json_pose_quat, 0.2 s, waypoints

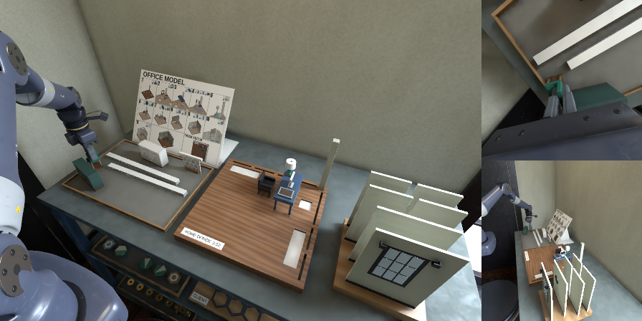R 519 382 70, 0 0 -100, -28 -96 0, 7. Base. Camera 56 -373 660, 71 28 -65, 37 -93 1
{"arm": {"position": [0.519, 0.382, 0.070], "rotation": [0.001, -0.990, 0.143, 0.000], "gripper": 0.007}, "base": [0.000, 0.000, 0.000]}

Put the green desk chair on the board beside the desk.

{"arm": {"position": [0.519, 0.382, 0.084], "gripper": 0.005}}
